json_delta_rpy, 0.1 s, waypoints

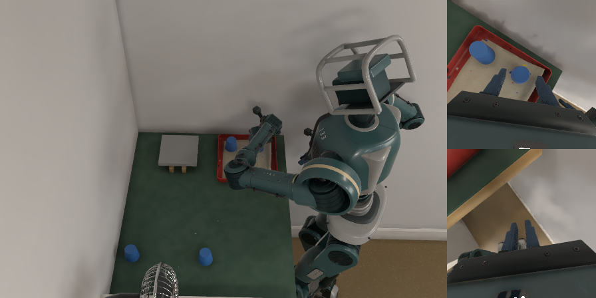R 231 -252 773, 50 0 -87, 0 -100 0, 16. L 407 -181 903, 34 -37 -86, -73 -68 0, 62. Base. Camera -50 1151 2421, 28 -60 -75, -90 -43 1

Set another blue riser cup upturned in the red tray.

{"right": {"position": {"x": -0.3, "y": -0.1, "z": -0.3}}, "left": {"position": {"x": 2.4, "y": 41.4, "z": 23.0}, "rotation": {"roll": 0.5, "pitch": 0.5, "yaw": 4.7}, "grip": 0.61}, "base": {"forward": -0.3, "left": -0.1, "turn_left": 0.0}}
